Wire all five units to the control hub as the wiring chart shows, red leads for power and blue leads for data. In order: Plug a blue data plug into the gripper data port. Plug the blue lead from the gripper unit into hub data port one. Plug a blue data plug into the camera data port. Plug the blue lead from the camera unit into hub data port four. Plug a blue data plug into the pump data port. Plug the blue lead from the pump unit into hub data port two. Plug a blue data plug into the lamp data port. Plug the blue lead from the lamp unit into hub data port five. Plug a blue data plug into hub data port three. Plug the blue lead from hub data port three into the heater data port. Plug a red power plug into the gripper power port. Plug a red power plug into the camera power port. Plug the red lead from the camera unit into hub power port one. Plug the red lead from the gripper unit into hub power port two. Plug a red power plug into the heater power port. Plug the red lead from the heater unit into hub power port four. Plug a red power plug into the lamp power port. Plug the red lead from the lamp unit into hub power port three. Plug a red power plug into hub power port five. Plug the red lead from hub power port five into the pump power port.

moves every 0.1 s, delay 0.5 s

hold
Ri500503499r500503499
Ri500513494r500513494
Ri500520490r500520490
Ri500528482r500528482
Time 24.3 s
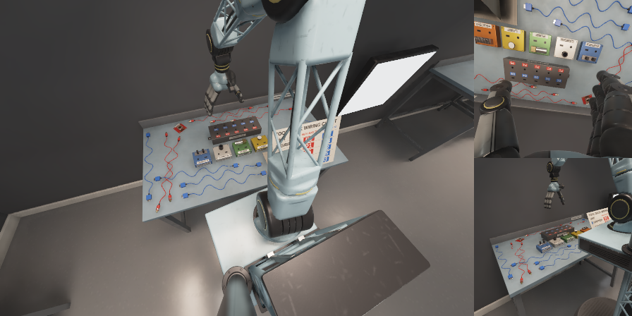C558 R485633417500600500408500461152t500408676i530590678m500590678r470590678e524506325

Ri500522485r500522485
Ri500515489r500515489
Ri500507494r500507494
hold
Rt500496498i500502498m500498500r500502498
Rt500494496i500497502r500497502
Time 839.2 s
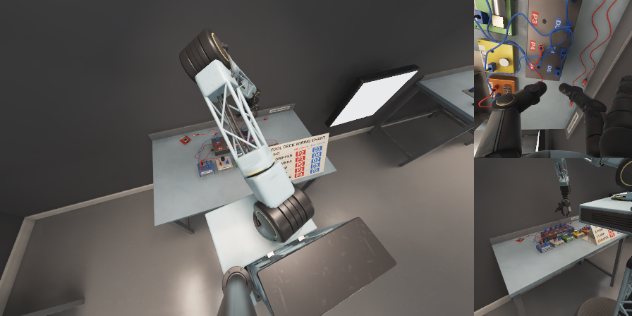C558 R523706456505599516457488590022t500476676i530623659m500522678r470625657e478558373

R533509529509500506500e550506521
R533518529508501506500
R529526527508501506500
R527529526508500506500
R528529526508500506500e545528520
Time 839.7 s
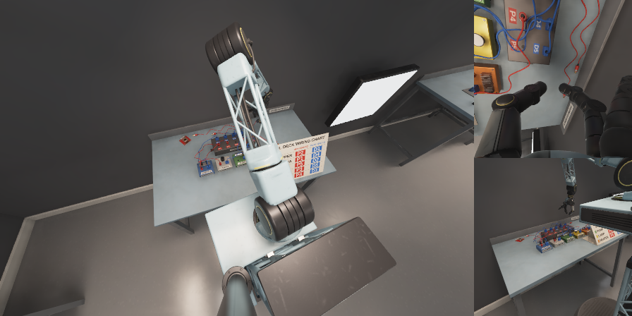C558 R538706470496596527460474588022t500476676i530623659m500522678r470625657e495557381

R528529527508501506500
R527530527508501505500
R526530526508501505500
R525532524507500505500
R520534519506500503500
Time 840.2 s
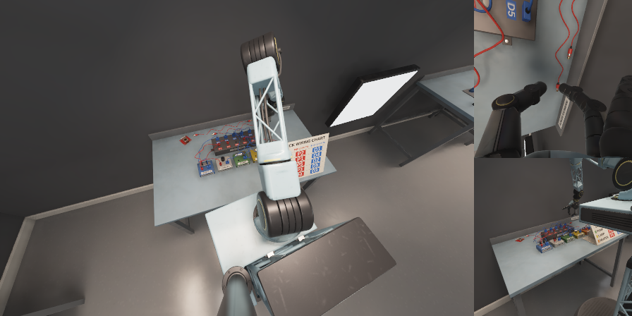C558 R552716484488592539463460584022t500476676i530623659m500522678r470625657e520566392

R515535514504500502500e518539509
R510530510
R506523507
R504511504
hold
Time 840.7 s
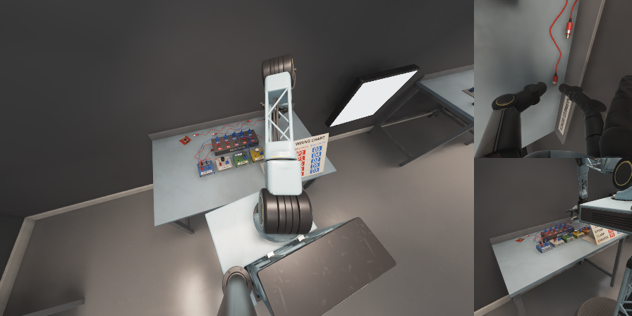C558 R567734499480584550469446578022t500476676i530623659m500522678r470625657e539585401

R500500500
R499501499501500500500
R500501500
hold
Rt500510500i500499501m500510500r500496503
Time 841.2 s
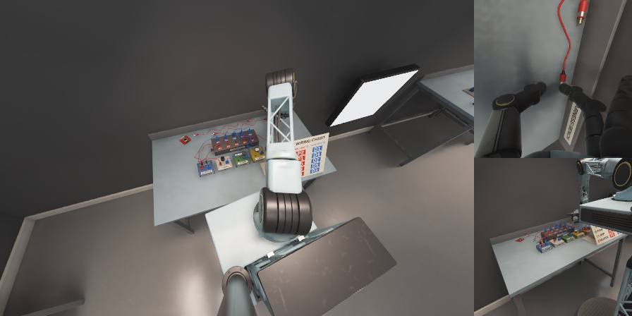C558 R571745503479583552469444577022t500476676i530623659m500522678r470625657e545599404

Rt500525489i500491507m500512501r500488510
Rt500526489i500487510m500512501r500485511
Rt500525488i500485511m500513501r500485511
Rt500517491i500484510m500513500r500484510
Ri500485509m500512500r500484509
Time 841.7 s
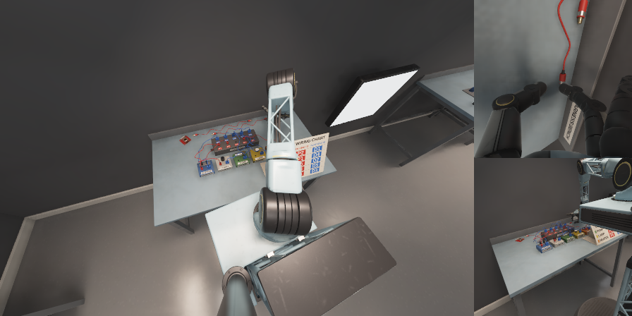C558 R571745503479582553469443576022t500476676i530623659m500522678r470625657e546599404

Ri500489506m500512499
Ri500491504m500512499r500491504
Rr500493503
Ri500494502r500494502
Ri500494502r500494502
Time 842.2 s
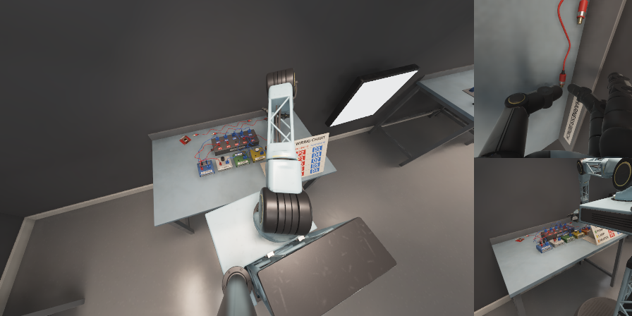C558 R571745503479582553469443576011t500505664i530607671m500539679r470607671e546599404

Ri500494502r500495501
Ri500494502r500495501
Ri500495501r500495501
R500501500i500495501r500495501
R500503501i500496500r500495501
